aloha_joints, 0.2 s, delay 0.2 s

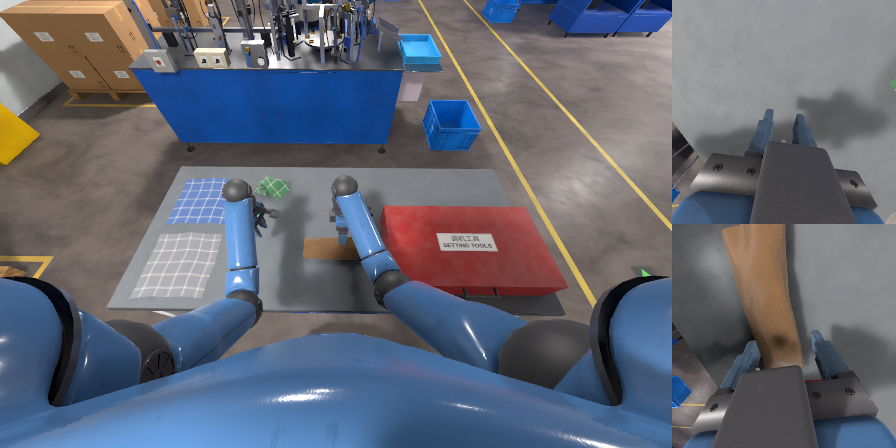R joints -22 25 81 4 -112 -66, 517 -24 885, -13 1 -99, 99 -1 -13, 75. L joints 8 16 98 0 -112 61, 521 280 902, 3 0 -100, 94 -34 3, 30. Torso joints 705. Base. Head 0 58. Camera 99 0 1616, 53 0 -85, 0 -100 0
[0.147, 0.272, 1.718, 0.003, -1.956, 1.073, 0.32, -0.387, 0.435, 1.411, 0.063, -1.958, -1.156, 0.80, 0.705, 0.000, 0.000, 0.000, -0.001, 1.013]

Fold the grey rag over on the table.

[0.147, 0.272, 1.718, 0.003, -1.956, 1.073, 0.32, -0.398, 0.356, 1.589, 0.010, -1.956, -1.163, 0.80, 0.705, 0.000, 0.000, 0.001, 0.000, 1.013]
